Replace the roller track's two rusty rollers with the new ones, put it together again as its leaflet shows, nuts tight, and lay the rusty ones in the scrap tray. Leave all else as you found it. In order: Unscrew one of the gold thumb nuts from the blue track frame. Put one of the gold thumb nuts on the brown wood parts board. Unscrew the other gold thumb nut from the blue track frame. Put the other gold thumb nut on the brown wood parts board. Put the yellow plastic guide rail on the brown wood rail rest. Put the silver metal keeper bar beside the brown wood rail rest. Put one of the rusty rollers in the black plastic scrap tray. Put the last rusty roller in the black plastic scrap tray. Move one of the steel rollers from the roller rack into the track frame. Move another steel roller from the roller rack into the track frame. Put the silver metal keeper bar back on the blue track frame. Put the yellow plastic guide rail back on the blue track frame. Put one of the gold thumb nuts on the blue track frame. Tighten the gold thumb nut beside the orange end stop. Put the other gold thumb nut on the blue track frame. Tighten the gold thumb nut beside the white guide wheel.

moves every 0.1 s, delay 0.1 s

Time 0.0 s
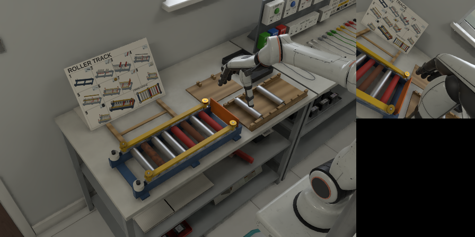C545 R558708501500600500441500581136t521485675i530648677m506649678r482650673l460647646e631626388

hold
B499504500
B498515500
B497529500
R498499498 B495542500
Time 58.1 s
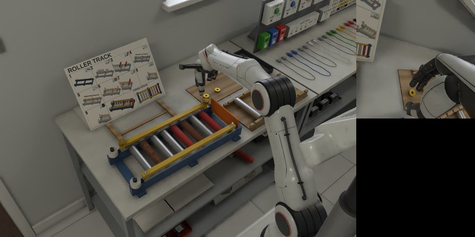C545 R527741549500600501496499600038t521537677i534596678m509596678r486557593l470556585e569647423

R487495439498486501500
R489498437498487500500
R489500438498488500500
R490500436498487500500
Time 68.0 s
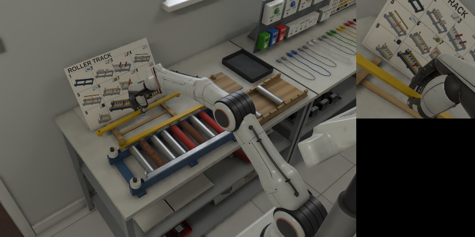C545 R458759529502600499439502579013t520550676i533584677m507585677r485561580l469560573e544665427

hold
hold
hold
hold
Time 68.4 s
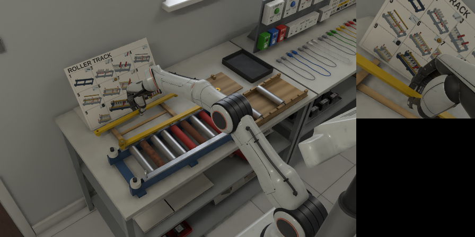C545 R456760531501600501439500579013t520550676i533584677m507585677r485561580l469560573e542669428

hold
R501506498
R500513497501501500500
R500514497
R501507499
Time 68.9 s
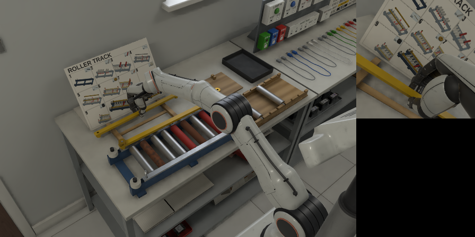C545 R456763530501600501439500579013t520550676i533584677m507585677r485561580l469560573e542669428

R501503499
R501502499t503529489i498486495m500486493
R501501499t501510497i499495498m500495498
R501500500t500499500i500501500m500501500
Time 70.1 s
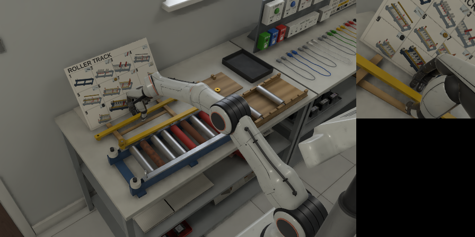C545 R456766530501600502439499580037t521537676i533595677m508595677r485559586l469558577e541670429

R504485496499504500500t501506500i501500500m500499500
R507473493500509500500t502519496i499493498m500493498r500499502l501500500
R511473488501516500500t500505499i499497499m500497499r500500501l500500501
R514483484500521500500t499496501i500500501m500500501r500500501
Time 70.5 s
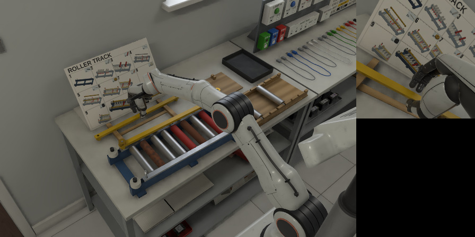C545 R458759528500600501448499585021t522549675i533592677m509591676r486557592l470556583e542666426

R515489483499523499500
R516488483500524499500r500500501
R520485478500530499500
R525482474500536499500
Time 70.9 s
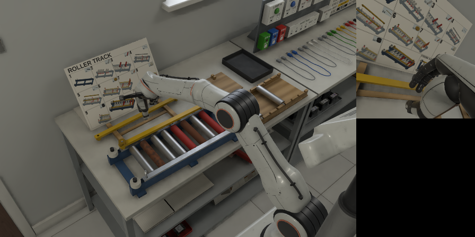C545 R465754521499600501481499598031t521541677i534593678m509593678r486557593l469556585e543657418

R528481471499541498500
R530480468499545498500
R531482467499547498500
R532485465498548498500
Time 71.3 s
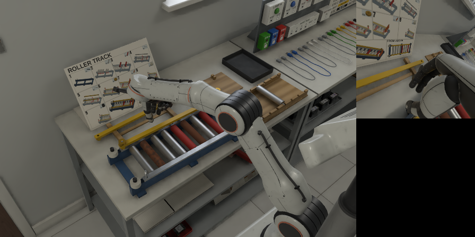C545 R477746508498600501543500590031t521540677i534593678m509593678r486557593l469556585e543651410

R532490465498549498500
R532495466498548498500
R532499465497549498500
R533501465497549498500
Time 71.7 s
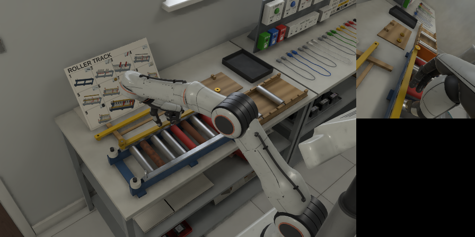C545 R491742493498600502592501539031t521540677i534593678m509593678r486557593l469556585e540652409

R533504465497548498500
R533507465497548499500
R532508466497547499500
R533510465497548499500
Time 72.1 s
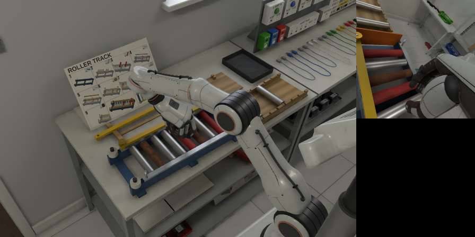C545 R504744479499600502595502468031t521540677i534593678m509593678r486557593l469556585e542653413

R529509469498543500500
R522506476498534500500
R515503484498522500500
R507501492498510500500
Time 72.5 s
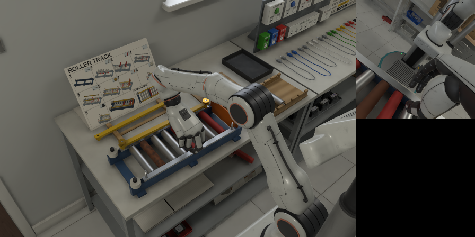C545 R514747467500600502562502422031t521540677i534593678m509593678r486557594l469556585e551648414

hold
hold
hold
hold
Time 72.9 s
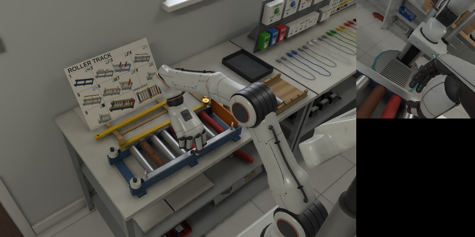C545 R515748466500600500558500419031t521540677i534593678m509593678r486557594l469556585e552647414

hold
R502499499
hold
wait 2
R502513500
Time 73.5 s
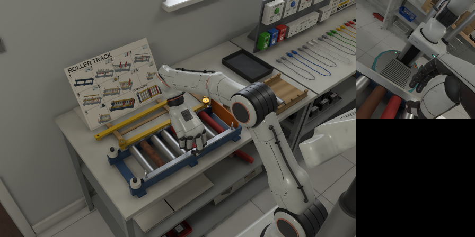C545 R515747466500600500558500419031t521540677i534593678m509593678r486557594l469556585e553647414

R502524499
R502522499
R502510500500500500500
R502504500
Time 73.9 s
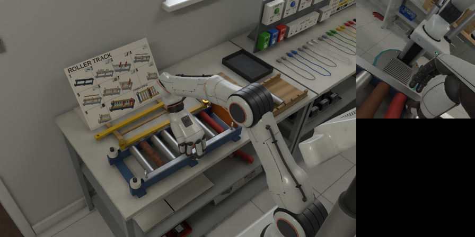C545 R516756466500600500558500419031t521540677i534593678m509593678r486557594l469556585e551649416

Rt501504500i500496500m500497500
R501500499t501509500i500490500m500491500
Rt501502500i500497500m500499500
Rt501512497i499494498m500495498r500500498l501500498
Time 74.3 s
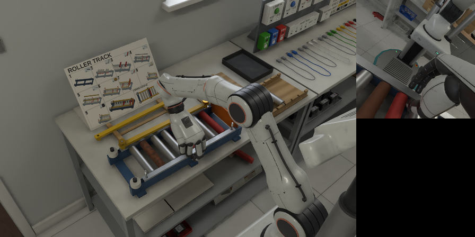C545 R516757466500600500558500419020t521545677i534587679m509587678r486557594l469556585e551650416

Rt503526491i498488496m500488495r500500496l501500496
Rt504540484i497481493m499480492r500500496
Rt504537485m499484493r500500496l501501496
Rt505540483i497481493m499483492r500501496l501501496
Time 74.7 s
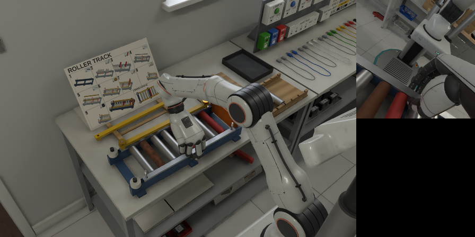C545 R516757466500600500558500419014t521549676i533584677m509584677r486557590l470556581e551650416

Rr500501496
Rr500501496l500501497
Rr500501496l500501497
hold
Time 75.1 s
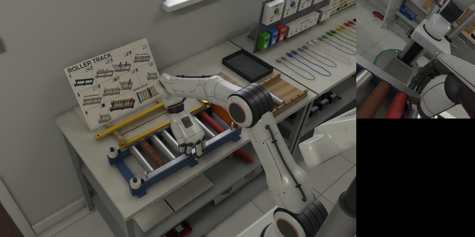C545 R516757466500600500558500419013t521549676i534584677m509584677r486558585l470558577e551650416

R501496499r500501497l500501497
R502493499
R501491499r499502498l500501498
R501491499t504536485i497483494m499485493r499502498l500501498
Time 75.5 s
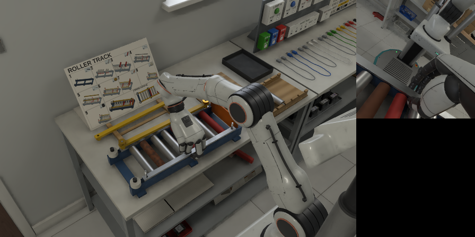C545 R516755466500600500558500419013t522549676i534584677m509584677r486559581l469559574e551649416

Rt505540483i496481493m499483492
R501497500r500502499
Rt505540482
Ri497481492
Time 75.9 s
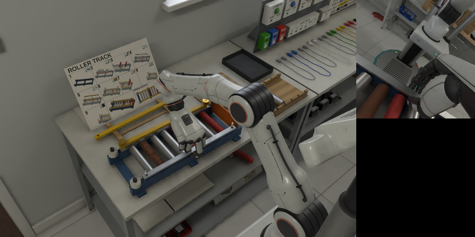C545 R516753466500600500558500419013t522550676i533585678m510585677r486561579l469560572e552649416

R501498499
R500496500
R500493500
R500491500t504536485i497482493m498483492
R501492500t503529489i498485495m498487494r500500499
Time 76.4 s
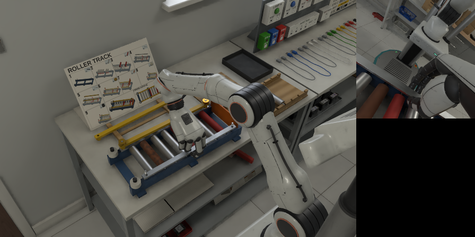C545 R516752466500600500558500419013t522550676i533585678m510585677r486561579l469560572e552649415

R501494499t503527490i498487495m499488494
Rt504531487i497485494m499486493
Rt504535485i497482493m499484492
R501499500t505539483i497480492m499482491
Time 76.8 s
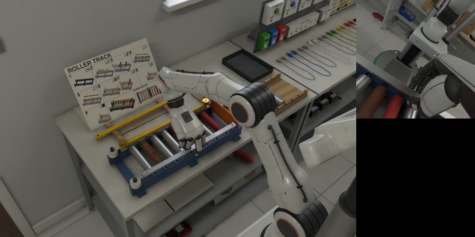C545 R516750466500600500558500419014t522550676i534585678m509585677r486561579l469560572e552648415

Rr499500500
R501496500
R501493500
R501491500
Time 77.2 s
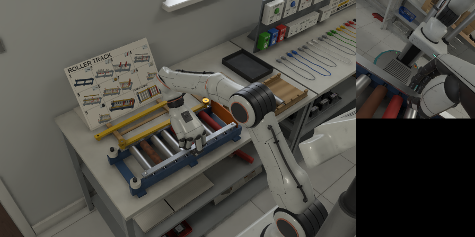C545 R516749466500600500558500419013t522550676i534585677m509585677r485561579l469560572e552648415

R501491500
R501494500
hold
hold
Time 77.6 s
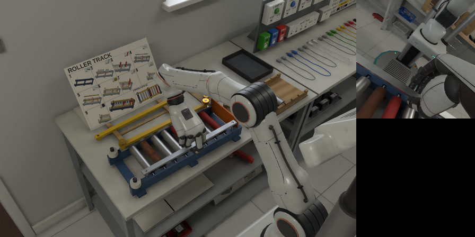C545 R516747466500600500558500419013t522550676i534585677m509585677r485561579l469560572e553647414

R500497499
R500495498
R501493498
R501493499
R501492500
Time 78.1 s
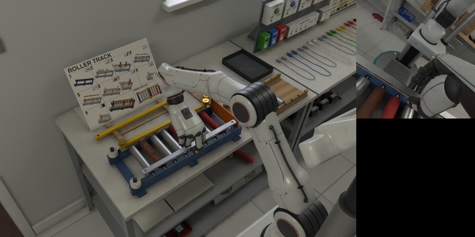C545 R516745466500600500558500419013t522550676i534585677m509585677r485561579l469560572e553647414

R501492500
hold
hold
hold
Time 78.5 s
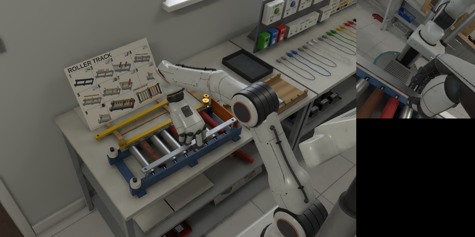C545 R516743466500600500558500419013t522550676i534585677m509585677r485561579l469560572e553646413

R494495507500487500500
R487492515500472501500
R480492520500461500500
R477495524500455499500
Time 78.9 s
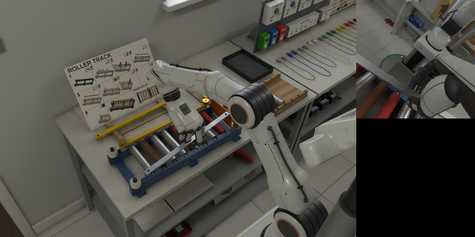C545 R513741469499600499573500432013t522550676i534585677m509585677r485561579l469560572e550648413

R474495526500451500500
R475496526501451500500
R475496527502451500500
R475497527502452500500
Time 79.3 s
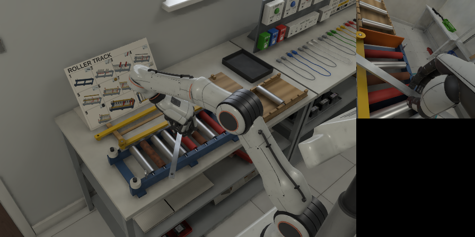C545 R502740480500600498600500495013t522550676i534585677m509585677r485561579l469560572e543651411

R475496527501452501500
R475496527501451501500
R474497526502450502500
R474499525502451502500
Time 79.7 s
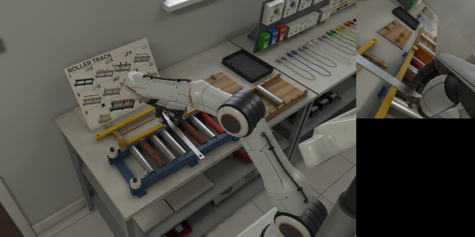C545 R492740492502600497578500562013t522550676i534585677m509585677r485561579l469560572e544647406

R474500525502452502500
R474503526502452502500
R478506523501457503500
R481509520501462503500
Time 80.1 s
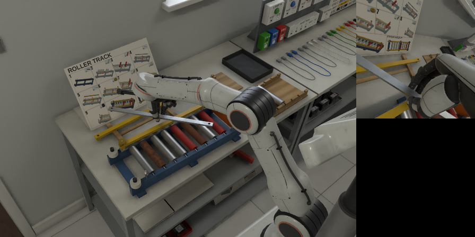C545 R480741504504600498517501599013t522550676i534585677m509585677r485561579l469560572e549643405

R483512519502466503500
R486517516502472503500
R489521513501476503500
R490523512501477503500
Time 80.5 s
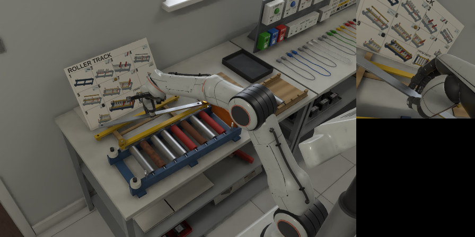C545 R472748512503600499467502594013t522550676i534585677m509585677r485561579l469560572e551646411

R492524512501481503500
R494525509501486502500
R496519505501492502500
hold
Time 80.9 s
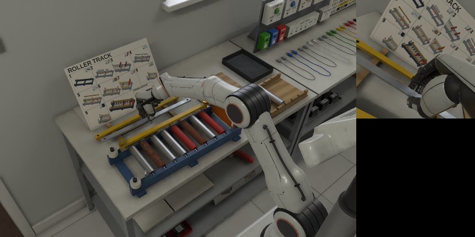C545 R468759516503600500442501581013t522550676i534585677m509585677r485561579l469560572e549652418

hold
hold
R501500500
R499506500500500501500
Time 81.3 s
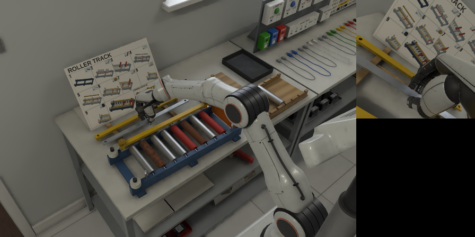C545 R467761517501600501440500580013t522550676i534585677m509585677r485561579l469560572e549653419

R498511499
R499511499
R500507499
R500504499
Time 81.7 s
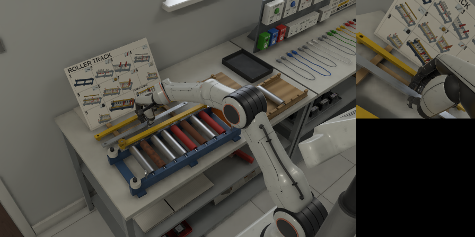C545 R467765517501600501439500580013t522550676i534585677m509585677r485561579l469560572e548654420

R500503499t504530489i497485495m499486494
Rt501510497i499495498m500495498
Rt500499500i500501500m500501500
Rt500499500i500501500
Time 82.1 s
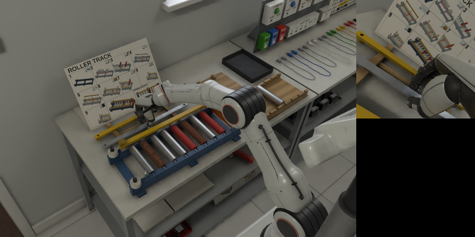C545 R466767517500600501440499580014t522549676i534585677m509585677r485561579l469560572e548655421

Rt500499500i500502500m500502500
Rt500499500i500502500m500502500
Rt500494500i500506500m500506500r500499502l500499502
Rt500492500i500506500m500506500l501496504
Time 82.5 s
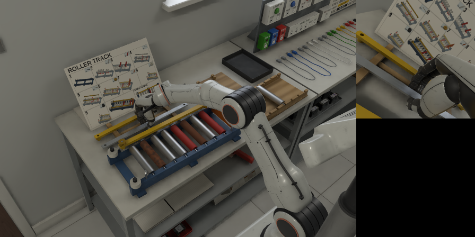C545 R466767517500600501440500580020t522547676i534588678m509588677r485561579l468560572e548655421

Rt500494500i500504500m500504500r500497509l501498505
R501497500r500498506l501498508
R500485499i499500500r501496506l501499507
R500469496r501498505l501499505
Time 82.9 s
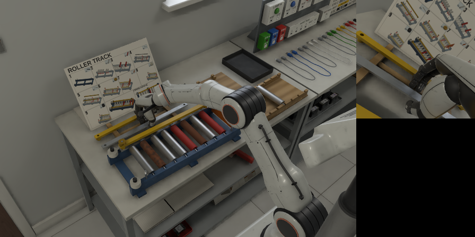C545 R466766517500600501440500580032t521540676i534593678m509593677r486558587l469556579e548655421

R501454485
R502447474l501500502
R501444466499500500500r499501502
R500447461m500500501l500500502
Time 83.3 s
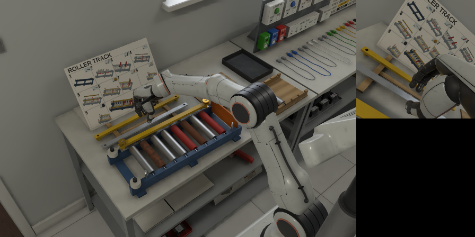C545 R466747509500600502440498580032t521540676i533593678m509593677r486556591l470555583e552646413

R501457455r500501502l500500501
R501468450
R501484457
R501495468
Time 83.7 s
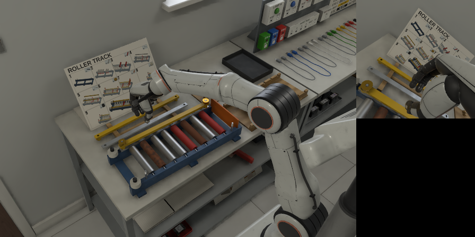C545 R466730490499600502440498580032t521540676i533593678m509593678r486557594l470555585e560635398

R501500483
R501500493
hold
hold
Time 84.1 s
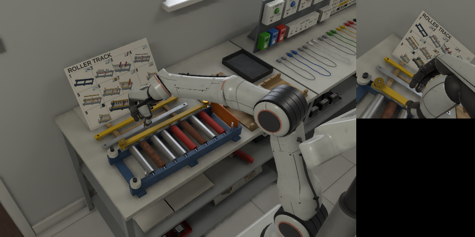C545 R466730484500600501440499580032t521540676i533593678m509593678r486557594l470555585e563633393

R501499500
B503494500
B508485500
B513474500
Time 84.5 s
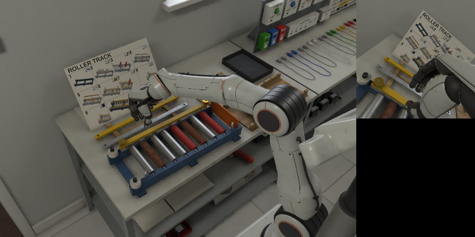C545 R467730485500600501440500580032t521540676i533593678m509593678r486557594l470555585e563633394

B518464500
B522456500
B525449500
B527445500
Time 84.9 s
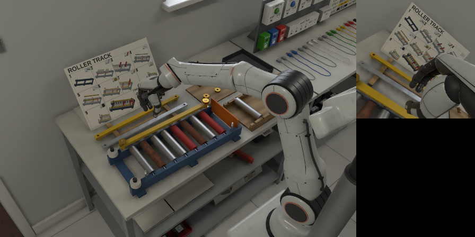C545 R476730502500600501440500580032t521540676i533593678m509593678r486557594l470555585e571633409

B528443500
B528443500
B528443500
B526447500
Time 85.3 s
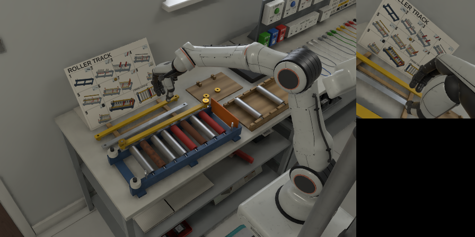C545 R489730526500600500440500580032t521540676i533593678m509593678r486557594l470555585e583633433

B523453500
B520460500
B515469500
B510480500
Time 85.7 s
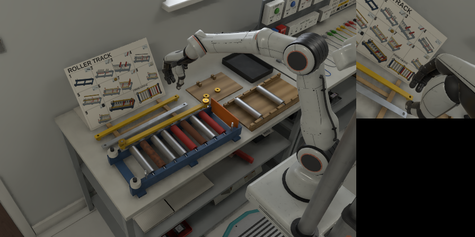C545 R499730545500600500440500580032t521540676i533593678m509593678r486557594l470555585e594633453

B504491500
hold
hold
hold
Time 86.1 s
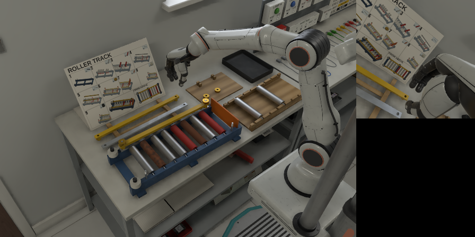C545 R501730549500600500440500580032t521540676i533593678m509593678r486557594l470555585e597633458

hold
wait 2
Ri500502501
Rt499490502i499513503m499491493
Rt500472504i496532504m498474472
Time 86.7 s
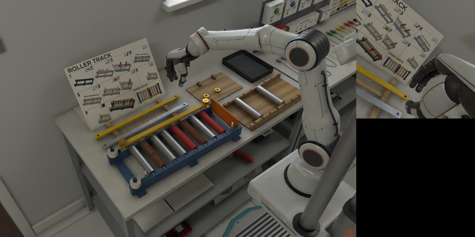C545 R501730549500600500440500580033t521540676i533594678m509593678r486557594l470555585e597633458

Rt500458501i493542500m499472450
Rt501457497i490539496m500484444
Rt500471495i493524495m501494464
Ri495511497m501497484
